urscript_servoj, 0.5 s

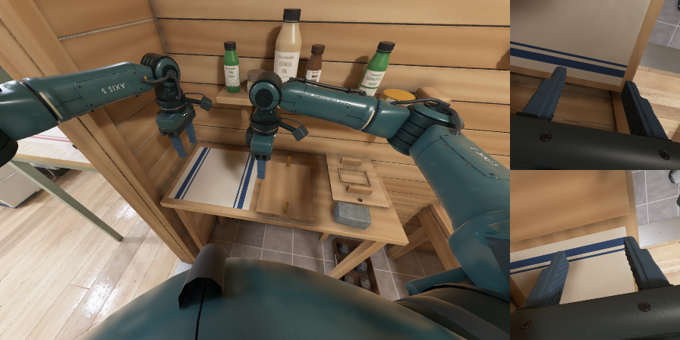R joints 83 33 -79 100 85 -98 0, 454 -115 161, -1 0 -100, -92 39 0, 61. L joints 97 18 -96 66 -83 88 -65, 567 96 179, 0 0 -100, -92 39 0, 60. Torso joints 305. Base. Head -12 46. Camera 108 -17 514, 68 -15 -72, -21 -98 0
servoj([1.4399, 0.5703, -1.3750, 1.7531, 1.4891, -1.7175, -0.0055]) # right
rq_move(114) # right
servoj([1.6858, 0.3084, -1.6829, 1.1468, -1.4400, 1.5418, -1.1398]) # left
rq_move(115) # left
set_torso([0.305])
set_base([0.000, 0.000, 0.0000])
set_head([-0.2103, 0.8018])

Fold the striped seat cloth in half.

servoj([1.4425, 0.5707, -1.3733, 1.7617, 1.4897, -1.7193, 0.0025]) # right
servoj([1.6887, 0.3167, -1.6818, 1.1615, -1.4402, 1.5409, -1.1334]) # left
set_base([0.033, -0.014, -0.0001])
